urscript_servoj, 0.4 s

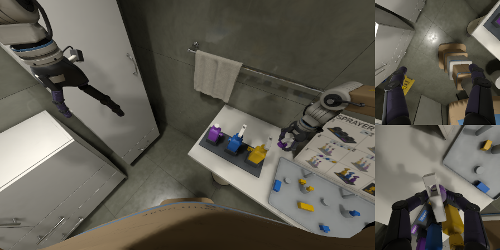R joints 92 58 -120 79 -61 6 -61, 381 -492 131, 1 0 -100, -99 12 -1, 29, tips 0 -23 145, 0 23 146. L joints 145 31 -124 113 -71 41 -105, 343 256 426, 0 0 -100, 0 -100 0, 126, tips 0 75 146, 0 -74 147. Torso joints 625. Base. Camera 91 -4 687, 61 -2 -79, -3 -100 0
servoj([1.5992, 1.0097, -2.0943, 1.3731, -1.0716, 0.1026, -1.0607]) # right
rq_move(195) # right
set_thumb([0.000, -0.023, 0.145]) # right
set_index([0.000, 0.023, 0.146]) # right
servoj([2.5361, 0.5383, -2.1572, 1.9716, -1.2415, 0.7215, -1.8318]) # left
rq_move(0) # left
set_thumb([0.000, 0.075, 0.146]) # left
set_index([0.000, -0.074, 0.147]) # left
set_torso([0.625])
set_base([0.000, 0.000, 0.0000])

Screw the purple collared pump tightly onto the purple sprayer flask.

servoj([1.7165, 0.7347, -2.0735, 1.2912, -1.1983, 0.2018, -1.2456]) # right
rq_move(225) # right
set_thumb([0.000, -0.010, 0.141]) # right
set_index([0.000, 0.003, 0.139]) # right
servoj([2.5377, 0.5389, -2.1547, 1.9752, -1.2413, 0.7222, -1.8281]) # left
